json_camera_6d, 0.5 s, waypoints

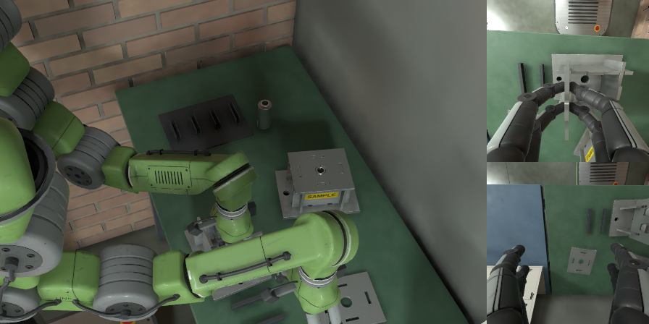R 112 260 1034, -1 60 80, -39 -74 55, 126, tips 18 -74 147, 18 74 147, -18 74 147, -18 -74 147. L -23 178 1235, -1 61 79, -39 -73 56, 0, tips 19 7 146, 18 -9 146, -18 -8 146, -18 7 146. Base. Camera 1223, 1 -60 -80
{"right": {"position": [0.112, 0.260, 1.034], "rotation": [-0.919, 0.309, -0.244, -0.394, -0.737, 0.549], "gripper": 0.126, "thumb": [0.018, -0.074, 0.147], "index": [0.018, 0.074, 0.147], "middle": [-0.018, 0.074, 0.147], "ring": [-0.018, -0.074, 0.147]}, "left": {"position": [-0.023, 0.178, 1.235], "rotation": [-0.921, 0.303, -0.245, -0.389, -0.730, 0.561], "gripper": 0.000, "thumb": [0.019, 0.007, 0.146], "index": [0.018, -0.009, 0.146], "middle": [-0.018, -0.008, 0.146], "ring": [-0.018, 0.007, 0.146]}, "base": [0.000, 0.000, 0.000]}

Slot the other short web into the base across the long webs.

{"right": {"position": [0.112, 0.259, 1.034], "rotation": [-0.919, 0.310, -0.243, -0.394, -0.737, 0.549], "gripper": 0.126, "thumb": [0.018, -0.074, 0.147], "index": [0.018, 0.074, 0.147], "middle": [-0.018, 0.074, 0.147], "ring": [-0.018, -0.074, 0.147]}, "left": {"position": [-0.025, 0.187, 1.247], "rotation": [-0.917, 0.313, -0.249, -0.400, -0.735, 0.548], "gripper": 0.000, "thumb": [0.019, -0.017, 0.133], "index": [0.018, 0.025, 0.124], "middle": [-0.018, 0.022, 0.128], "ring": [-0.018, -0.021, 0.129]}, "base": [0.000, 0.000, 0.000]}
